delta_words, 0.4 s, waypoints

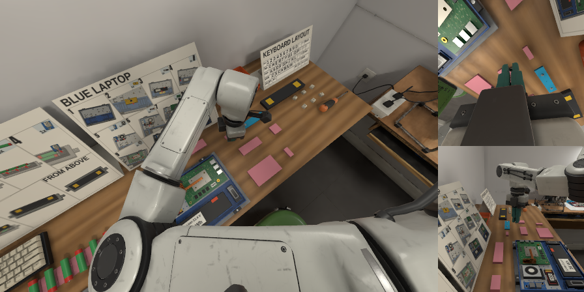R 43 473 228, 0 100 1, -16 -1 99, 7. Base. Head -35 68. Camera 568, 0 93 38, 100 0 0

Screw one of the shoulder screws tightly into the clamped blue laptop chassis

R left 61 down 2 near 72 ccw 28 close 7 B500500500
